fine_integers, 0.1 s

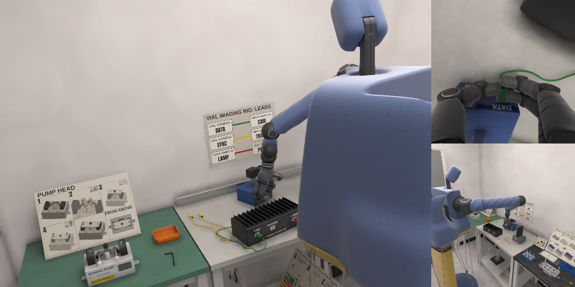R 792 -251 42, 15 8 -98, -24 97 4, 3, tips 0 -15 158, 15 4 159, -15 16 160. Base. Camera -505 833 860, 81 -52 -29, -56 -82 -11
79213,-25117,4173,-3571,29552,929,252,0,-1521,15848,1517,398,15919,-1517,1565,16047,0,0,0

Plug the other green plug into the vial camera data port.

80075,-24979,4356,-3563,29499,957,0,0,-270,15088,1517,-493,15348,-1517,284,15405,-25,-6,-9
